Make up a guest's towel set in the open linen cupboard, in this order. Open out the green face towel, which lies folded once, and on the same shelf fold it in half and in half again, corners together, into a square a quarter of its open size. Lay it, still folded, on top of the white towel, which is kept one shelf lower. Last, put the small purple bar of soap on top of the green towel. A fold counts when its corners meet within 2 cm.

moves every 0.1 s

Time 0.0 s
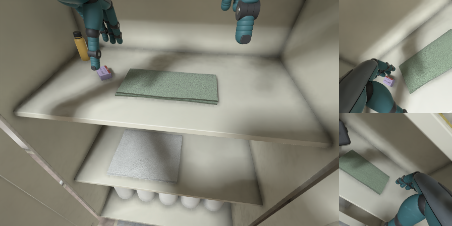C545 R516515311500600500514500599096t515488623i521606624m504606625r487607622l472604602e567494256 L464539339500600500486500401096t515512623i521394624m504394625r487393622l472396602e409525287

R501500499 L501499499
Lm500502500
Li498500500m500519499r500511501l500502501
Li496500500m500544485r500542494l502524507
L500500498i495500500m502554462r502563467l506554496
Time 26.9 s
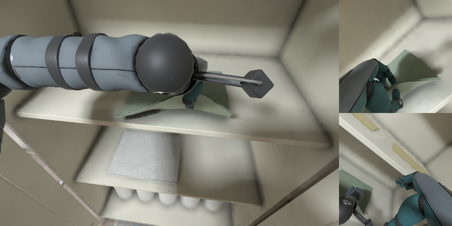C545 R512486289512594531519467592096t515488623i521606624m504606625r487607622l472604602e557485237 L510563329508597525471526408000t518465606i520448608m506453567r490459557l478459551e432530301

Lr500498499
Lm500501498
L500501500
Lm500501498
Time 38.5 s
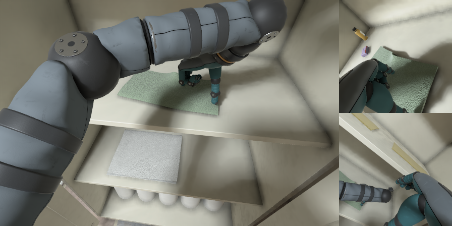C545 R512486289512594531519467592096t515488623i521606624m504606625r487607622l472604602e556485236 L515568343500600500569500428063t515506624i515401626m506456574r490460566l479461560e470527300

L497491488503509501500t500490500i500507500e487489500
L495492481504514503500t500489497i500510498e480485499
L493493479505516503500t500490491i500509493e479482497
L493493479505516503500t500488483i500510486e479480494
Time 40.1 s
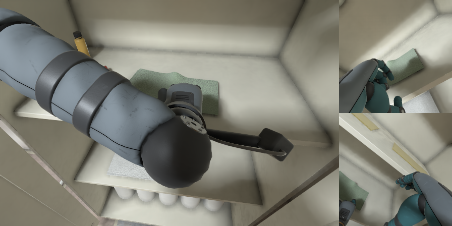C545 R512486289512594531519467592096t515488623i521606624m504606625r487607622l472604602e557485237 L506568315505592539489539409020t516478606i517428608m506456572r490460564l479461558e441513296

L498502495t500505500
Ll500500502
hold
hold
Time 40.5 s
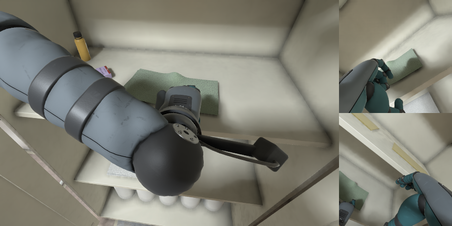C545 R512486289512594531519467592096t515488623i521606624m504606625r487607622l472604602e557485237 L505568315506592539487540409029t516484607i516422607m506456574r490460566l479461560e440513295

hold
L498496508497506501500t500502502i500498502
L496493518493513503500t499507509i499493510
L494491523491515503500t499510514i499488517
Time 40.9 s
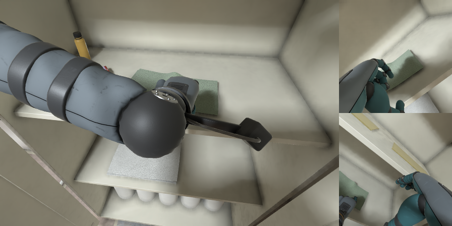C545 R512486289512594531519467592096t515488623i521606624m504606625r487607622l472604602e557485237 L504566320507595532475533409037t515489613i515416615m506456574r490460566l479461560e432515295

L495490523492515503500t498514514i500488514
L495490522492515503500t502511508
L496491521492516503500t501507503i500495501
L496492521492516503500i500497500
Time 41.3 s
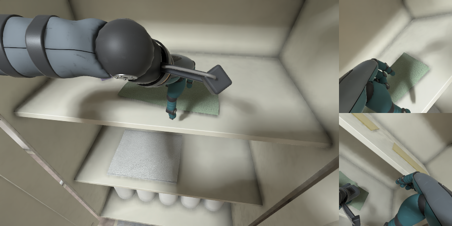C545 R512486289512594531519467592096t515488623i521606624m504606625r487607622l472604602e557485237 L503563330508598517453519414056t516502625i515405626m506456574r490460566l479461560e420521292

L496494522493516503500
L496498521495517503500t499501500e497508502
L495502520497517503500
L495504519498518503500
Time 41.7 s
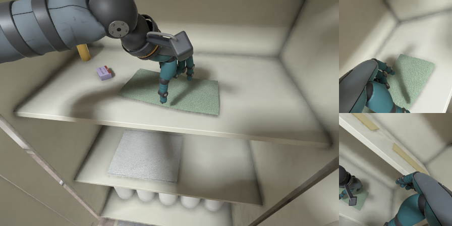C545 R512486289512594531519467592096t515488623i521606624m504606625r487607622l472604602e557485237 L501562339507600507432510428058t515503625i515404625m506456574r490460566l479461560e418524293

L495505519498518503500
L495505520498518504500
L496505519498517504500
L497508518498517503500
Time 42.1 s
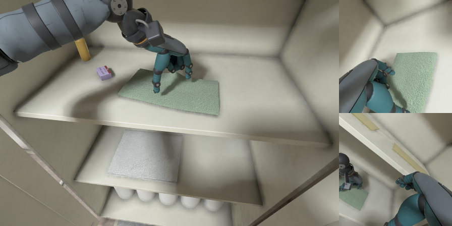C545 R512486289512594531519467592096t515488623i521606624m504606625r487607622l472604602e557485236 L498565348503600502415504448058t515503625i515404625m506456574r490460566l479461560e422530298

L497511516499515502500
L498513509500510501500
L499513502500504501500
L500510499
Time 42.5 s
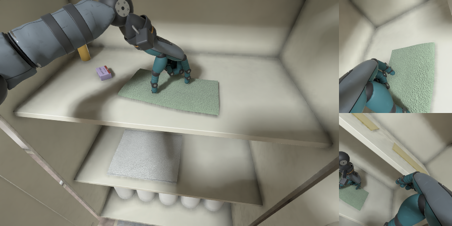C545 R512486289512594531519467592096t515488623i521606624m504606625r487607622l472604602e557485236 L498570351502600500409501459058t515503625i515404625m506456574r490460566l479461560e426535300

L500508499
L500504499i500501500
Lt500495501i500506501m500500499r500500499l500500499
Lt500490501i500510501m500500497r500500497l500500497
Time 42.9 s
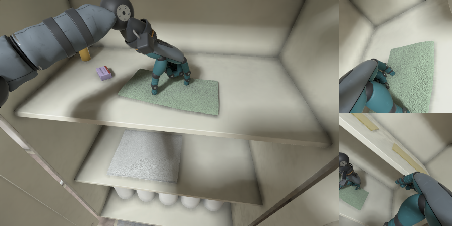C545 R512486289512594531519467592096t515488623i521606624m504606625r487607622l472604602e557485237 L498572352502600500409502459056t515502625i515406626m506456574r490460566l479461559e426536301

Lt500489501i500511501l501500497
Lm500500497r500500497
Lt501495500i500503500m500500497r500500497l501499498
Lt501497500m500500497l500500498
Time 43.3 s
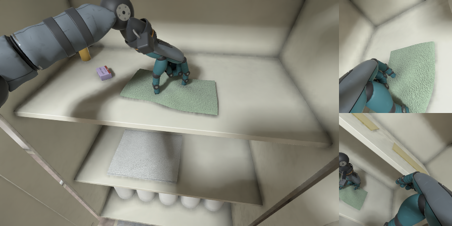C545 R512486289512594531519467592096t515488623i521606624m504606625r487607622l472604602e557485237 L498571352502600500409502459046t514496625i515413626m506456569r490460562l479460556e426536301

Lt501499500i500500499m500500497r500500497l500500498
Lm500500497
L502503498500495500500t501501500i500498500m500500499r500499500e499496499
L504503496500488500500t501505500i500493501m500500504r500500503l500500502
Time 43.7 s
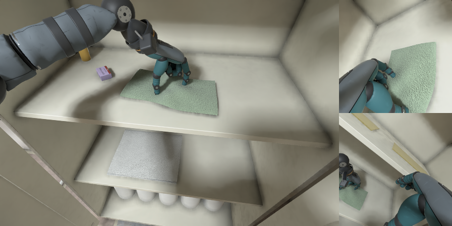C545 R512486289512594531519467592096t515488623i521606624m504606625r487607622l472604602e557485237 L498572352502600500411502454048t513497625i515411626m506456567r491459560l479460554e425535300

L506502495500484500500t502508499i500490500m500500506r500501504l500502503
L506502495500483500500t502508499i500491499m500500506l500501505
L506503496500482501500t502507500i500493499m500500504r499500502l500499503
L506502496500482501500t503504500i500495499r499500502l500499501
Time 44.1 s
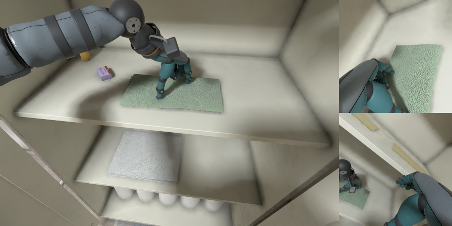C545 R512486289512594531519467592096t515488623i521606624m504606625r487607622l472604602e557485237 L500572350501600501426501433064t513507624i515400625m506457574r490460564l479461559e425531299

L506502495500483500500t503502500l500500501
L506503495500483500500i500498499r500499502
L506502496500483500500t502492502i500504501m500500499r500499500l501500500e510488499
L506502496500483500500t502486503i500509502m500500497r500500498l501500498
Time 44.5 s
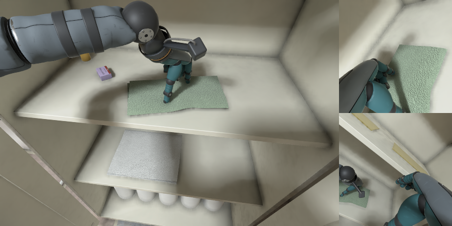C545 R512486289512594531519467592096t515488623i521606624m504606625r487607622l472604602e557485237 L503572349501600501445502417061t514506625i515403626m506457574r490460566l479461559e428526299

L506503496500483501500t502489502i500506501m500500498r500500498
L506503495499482501500t502499500i500498499m500501500r500499500l500500499
L506504495499482500500t502507499i500491498m500500502r500500502l500500501
L506504495500483500500t502509499i499490498r500500502
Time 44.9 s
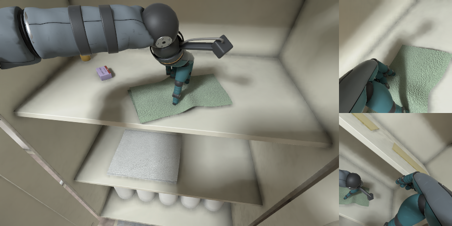C545 R512486289512594531519467592096t515488623i521606624m504606625r487607622l472604602e557485237 L505572348501600501468501405059t513505625i515404627m506457574r490460565l479461559e433522299

L506504495500483501500t503507498i500490497l500500501
L506503496500483501500t503504499i500493498
L506503496500483500500t504503499e520492500
L506503496500483500500t504503500i500494498
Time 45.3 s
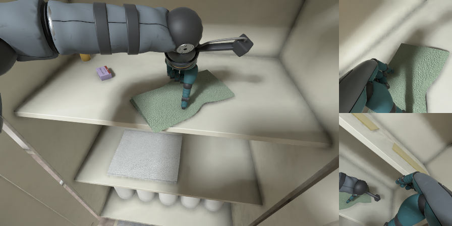C545 R512486289512594531519467592096t515488623i521606624m504606625r487607622l472604602e557485237 L508572347500600501492501400068t513510623i515397625m506457574r490460566l478461559e441519299

L506502496500482500500i500495498
L506502495500482500500t504502500i500497499
L506502495500483500500
L506502495500483500500t504502499
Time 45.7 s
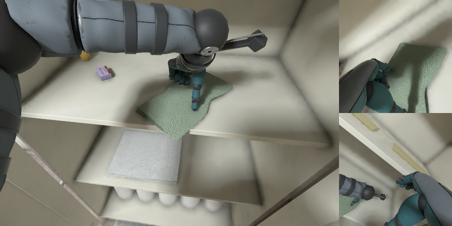C545 R512486289512594531519467592096t515488623i521606624m504606625r487607622l472604602e557485237 L510572345500600501517501402070t515510624i515395624m506457574r490460566l478461559e449517299

L506502495500483500500i500499500
L506502496500483500500t504501500
L505502496500483501500t503501500i500501500
L505502495500482501500i499501500
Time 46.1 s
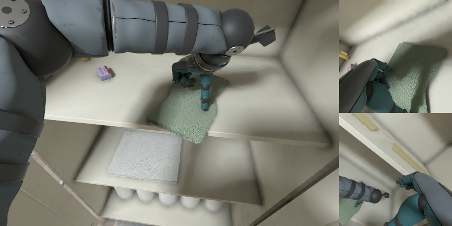C545 R512486289512594531519467592096t515488623i521606624m504606625r487607622l472604602e557485237 L513572344499600500541500409069t516510624i516395624m506457574r490460566l478461559e458517298

L506502495501482500500t502501499i499501500
L506503496501483500500
L504503497500489500500t501501499i499501500e515509501
Lt502500500i500502501e506508503
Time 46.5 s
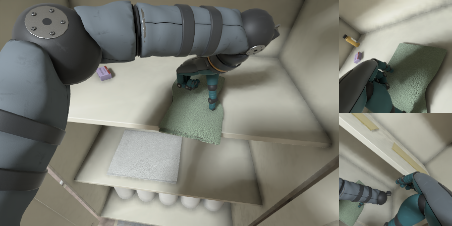C545 R512486289512594531519467592096t515488623i521606624m504606625r487607622l472604602e556485237 L514572343500600500558501419069t516510623i515395624m506457574r490460566l478461559e466520298

L500502498t502498500
L499502498500499500500t502496501
Li500502501
L499502499500498500500t501495502i500505502
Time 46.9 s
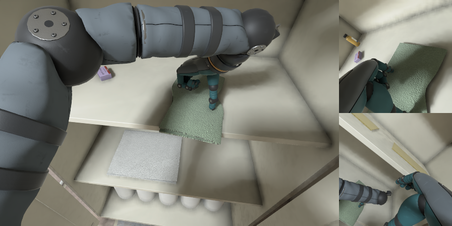C545 R512486289512594531519467592096t515488623i521606624m504606625r487607622l472604602e556485237 L515572343500600500559501419067t516508623i515396624m506457574r490460566l478461559e466520298

L498502499500493500500e506508502
L496502499500489501500i500505501e508512503
L496502499500488501500e508513503
L496501499500489500500i499502501e508512503
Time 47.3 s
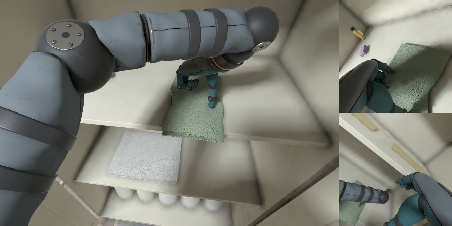C545 R512486289512594531519467592096t515488623i521606624m504606625r487607622l472604602e556485237 L513572343499600500570501428063t515507624i516401625m506457574r490460566l478461559e469524299

L497496499501493500500t501497500
L498491499
L498488499i499500500
L499488496501502500500t500495501i500503500
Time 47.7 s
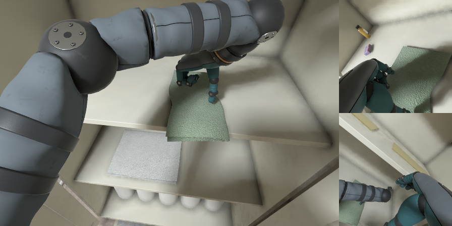C545 R512486289512594531519467592096t515488623i521606624m504606625r487607622l472604602e556485237 L513568343499600501572501431060t516504624i515401626m506457574r490460566l478461559e470523298

L497490488502508502500t499492500i500508500
L495491482504514503500t499490495i500510497
L495492479505516503500t499490488i500509492e478483497
L495493478505517503500t500489483i500510485e480479493
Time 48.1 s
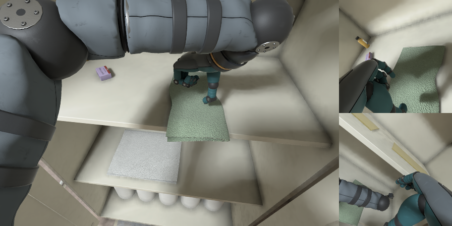C545 R512486289512594531519467592096t515488623i521606624m504606625r487607622l472604602e556485236 L511564336496600508556509418039t515490616i515415620m506457574r490460566l478461559e463518297

L494495478505517503500t501492492i501506493e480484494
L494497479505516503500t500496500i501505496m500500499r500500499l500500499e481490496
L495498480506516503500t500499497i500501496m500500501r500499500l501500500
L495499481506516502500t499500499i500500499m500500501r500499500
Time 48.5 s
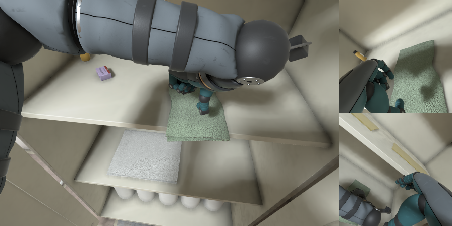C545 R512486289512594531519467592096t515488623i521606624m504606625r487607622l472604602e556485237 L509563327495598518533519408030t516484610i515422611m506457574r490459566l479461559e454512295

L495502481506516502500t499496498i500503501m500500498r500500498l500499499
L495504481507516502500t500500498i500501496m500500499r500501500l500500501
L495505482508515501500t500500501i500502498l500500501
L496506483508515501500t500504500i499496499m500500501r500500501
